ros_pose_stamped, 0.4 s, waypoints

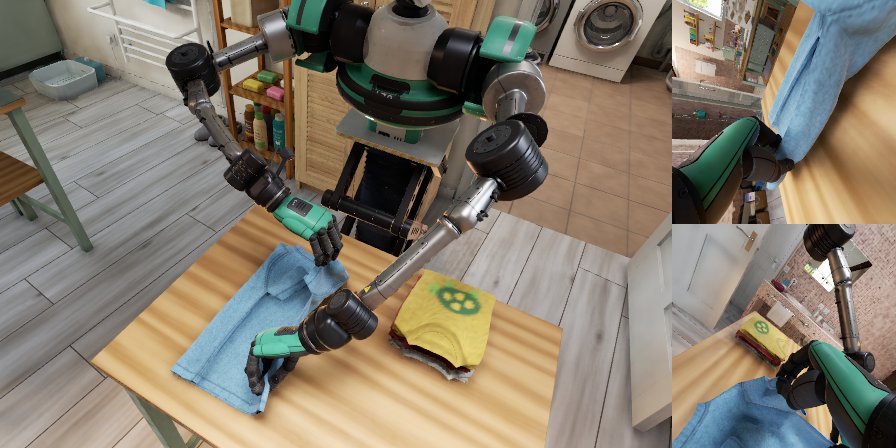R 430 31 134, -1 34 -94, -3 94 34, 0, tips 16 45 121, 20 58 125, 5 55 124, -13 52 122, -28 53 109. L 669 49 38, 49 0 -87, -1 100 -1, 0, tips 16 -40 125, 24 -52 126, 4 -49 126, -13 -47 122, -28 -49 109. Base. Camera 922 263 745, -65 -29 -70, -46 89 6
right_pose: {position: {x: 0.4302, y: 0.0312, z: 0.1339}, orientation: {x: 0.014, y: -0.985, z: -0.170, w: 0.002}}
right_gripper: {position: 0.0000}
right_thumb: {thumb_x: 0.0162, thumb_y: 0.0452, thumb_z: 0.1211}
right_index: {index_x: 0.0203, index_y: 0.0584, index_z: 0.1254}
right_middle: {middle_x: 0.0045, middle_y: 0.0549, middle_z: 0.1241}
right_ring: {ring_x: -0.0126, ring_y: 0.0518, ring_z: 0.1218}
right_little: {little_x: -0.0280, little_y: 0.0534, little_z: 0.1091}
left_pose: {position: {x: 0.6693, y: 0.0493, z: 0.0378}, orientation: {x: -0.008, y: 0.967, z: -0.003, w: 0.254}}
left_gripper: {position: 0.0000}
left_thumb: {thumb_x: 0.0161, thumb_y: -0.0401, thumb_z: 0.1250}
left_index: {index_x: 0.0237, index_y: -0.0516, index_z: 0.1261}
left_middle: {middle_x: 0.0041, middle_y: -0.0494, middle_z: 0.1260}
left_ring: {ring_x: -0.0127, ring_y: -0.0475, ring_z: 0.1220}
left_little: {little_x: -0.0278, little_y: -0.0491, little_z: 0.1095}
base: {forward: 0.0000, left: 0.0000, turn_left: 0.000}

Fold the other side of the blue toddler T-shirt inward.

right_pose: {position: {x: 0.4301, y: 0.0085, z: 0.1235}, orientation: {x: 0.041, y: -0.981, z: -0.187, w: 0.009}}
right_thumb: {thumb_x: 0.0174, thumb_y: 0.0604, thumb_z: 0.1139}
right_index: {index_x: 0.0199, index_y: 0.0444, index_z: 0.1202}
right_middle: {middle_x: 0.0048, middle_y: 0.0501, middle_z: 0.1218}
right_ring: {ring_x: -0.0126, ring_y: 0.0521, ring_z: 0.1218}
right_little: {little_x: -0.0279, little_y: 0.0534, little_z: 0.1091}
left_pose: {position: {x: 0.6760, y: 0.0407, z: 0.0405}, orientation: {x: 0.031, y: 0.957, z: 0.096, w: 0.273}}
left_thumb: {thumb_x: 0.0180, thumb_y: -0.0681, thumb_z: 0.1123}
left_index: {index_x: 0.0193, index_y: -0.0346, index_z: 0.1187}
left_middle: {middle_x: 0.0047, middle_y: -0.0418, middle_z: 0.1216}
left_ring: {ring_x: -0.0127, ring_y: -0.0474, ring_z: 0.1220}
left_little: {little_x: -0.0278, little_y: -0.0495, little_z: 0.1095}
